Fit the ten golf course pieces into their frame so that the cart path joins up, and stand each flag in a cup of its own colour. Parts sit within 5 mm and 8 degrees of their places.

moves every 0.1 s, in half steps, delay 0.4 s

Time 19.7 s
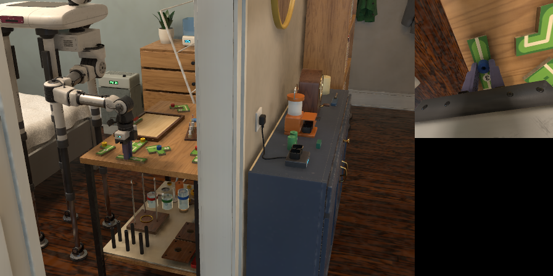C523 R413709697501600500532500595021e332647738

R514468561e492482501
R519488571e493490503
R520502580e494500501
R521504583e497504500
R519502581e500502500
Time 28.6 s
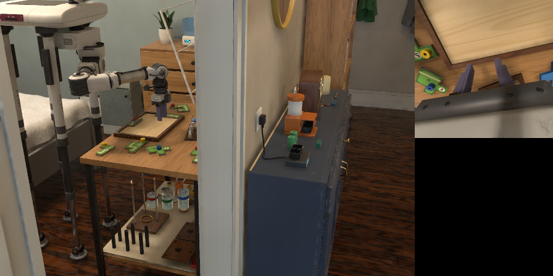C523 R443694770501600501532499595042e361640735

R542504429
R548504434e539492503
R553502437
R560502442
R565504445
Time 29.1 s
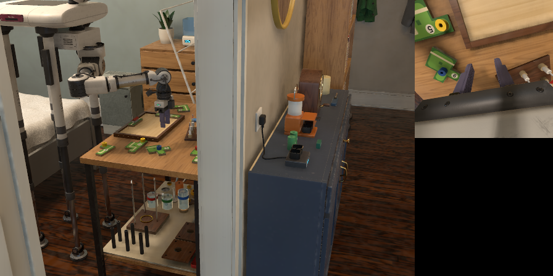C523 R450694750501600501532499595042e360641735

R568504448
R567504449
R568502452
R568502452
R566504454
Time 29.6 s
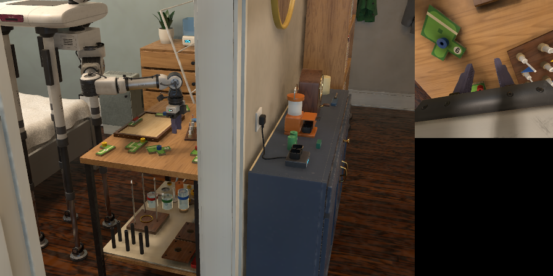C523 R465695734501600501532499595042e373641737

R559516458e574496534
R548530465e564502535
R530542477
R515548493
R504546498
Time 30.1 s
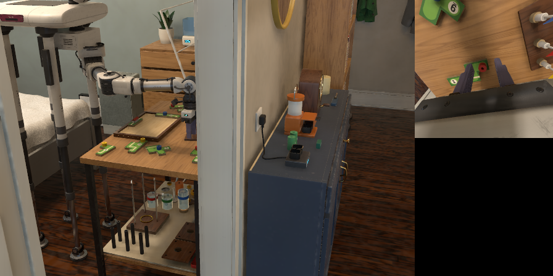C523 R481696721501600501532499595042e392641744

R500538500
R500524500
R500514500
hold
R500502500
